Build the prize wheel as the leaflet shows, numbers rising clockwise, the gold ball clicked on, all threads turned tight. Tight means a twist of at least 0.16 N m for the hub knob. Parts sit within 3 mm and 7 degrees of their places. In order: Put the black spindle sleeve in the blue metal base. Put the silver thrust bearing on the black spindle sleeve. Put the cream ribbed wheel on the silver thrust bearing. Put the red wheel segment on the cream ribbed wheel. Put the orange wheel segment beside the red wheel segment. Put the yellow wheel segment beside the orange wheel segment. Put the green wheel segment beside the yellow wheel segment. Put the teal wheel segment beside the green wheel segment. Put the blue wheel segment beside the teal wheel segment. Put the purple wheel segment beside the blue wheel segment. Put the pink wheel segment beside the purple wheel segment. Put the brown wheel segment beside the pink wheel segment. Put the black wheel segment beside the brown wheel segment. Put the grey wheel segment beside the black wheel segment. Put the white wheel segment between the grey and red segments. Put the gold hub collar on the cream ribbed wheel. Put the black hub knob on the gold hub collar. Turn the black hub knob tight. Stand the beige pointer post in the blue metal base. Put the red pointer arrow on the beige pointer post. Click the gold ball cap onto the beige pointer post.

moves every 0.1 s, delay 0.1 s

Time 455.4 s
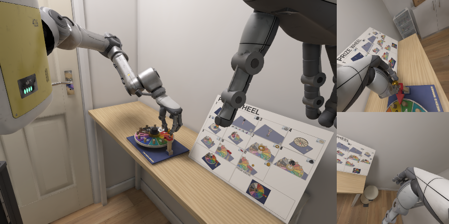C521 R532517308500600500598500517104t509490633i525612635m507613635r489613631e472498231 L506595446503600498411504545011t516465634i526438636m506439635r489453560e425520521

L499499500t500485495
Lt500485495
Lt500485495
Lt500485496
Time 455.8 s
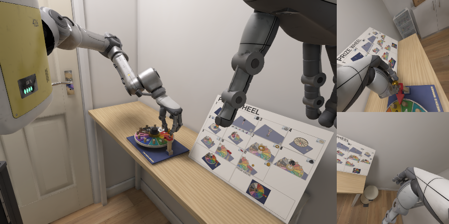C521 R533517308500600500598500517104t509490633i525612635m507613635r489613631e472498231 L506595446503600498411504545011t516465634i526438636m506439635r489453560e425520521

Lt500485496
L499499499t500485496
Lt500485495
Lt500485495
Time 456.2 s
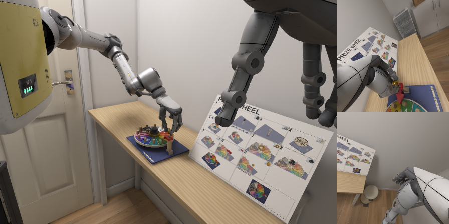C521 R533517308500600500598500517104t509490633i525612635m507613635r489613631e472498231 L506595446503600498411504545011t516465635i526438636m506439635r489453560e425520521

Lt500485495
Lt500485496
L499500500t500483495i497510496m500507497
L500504500t500480493i497512495m500509496
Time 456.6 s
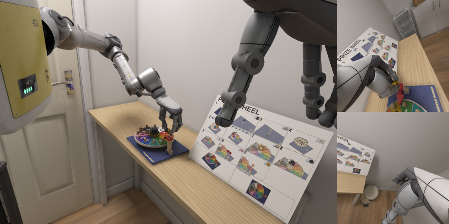C521 R533517308500600500598500517104t509490633i525612635m507613635r489613631e472498231 L506595446503600498411504545011t516465635i526438636m506439635r489453560e425520521

L500508500t500479493
L500508500t500479493i498512496
L499505500t500479493
L499503500t500479493
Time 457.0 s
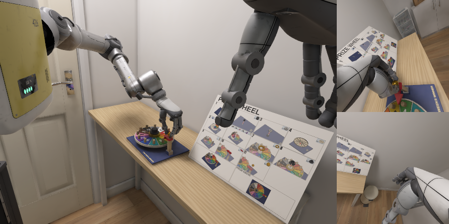C521 R533517308500600500598500517104t509490633i525612635m507613635r489613631e472498231 L507598446503600499411503545010t516465634i526438636m507439635r489453560e425522521

L499503500t500479493
Lt500479493
Lt500479493
Lt500479493
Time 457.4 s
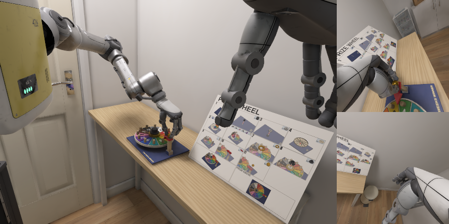C521 R533517308500600500598500517104t509490633i525612635m507613635r489613631e472498231 L507599446503600498411504545010t516465634i526438636m507439635r489453560e425523521

Lt500479493
Lt500479493i497512495
Lt500479493
Lt500479493
Lt500479493
Lt500479493
L499500499t500479493
L500501498t500479493
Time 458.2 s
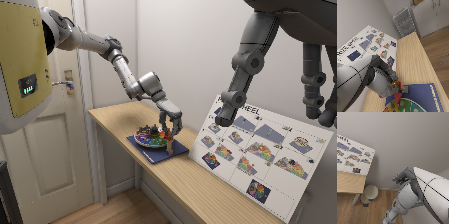C521 R533517308500600500598500517104t509490633i525612635m507613635r489613631e472498231 L507599446503600499411504545010t516465634i526438635m507439635r489453560e425524521

L500501498t500479493
L500501498t500479493
Lt499479493m500508497
Lt499479493
